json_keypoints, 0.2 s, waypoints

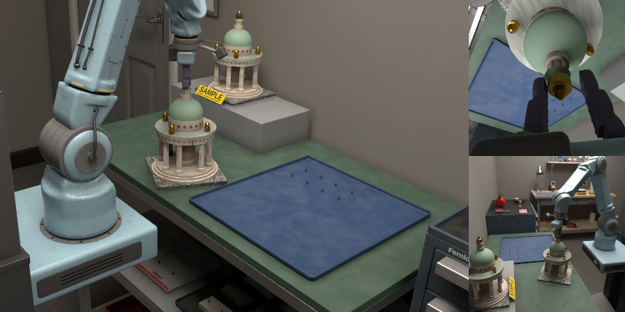R 456 165 264, 1 -1 -100, 64 77 0, 32. Camera -429 -1001 729, 61 67 -42, 75 -66 5
{"arm": {"points": [454.2, 165.9, 383.9, 439.1, 145.0, 263.9, 471.9, 184.8, 264.0]}}

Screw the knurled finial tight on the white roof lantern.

{"arm": {"points": [457.1, 163.9, 384.2, 446.0, 144.0, 264.1, 470.3, 183.8, 264.3]}}
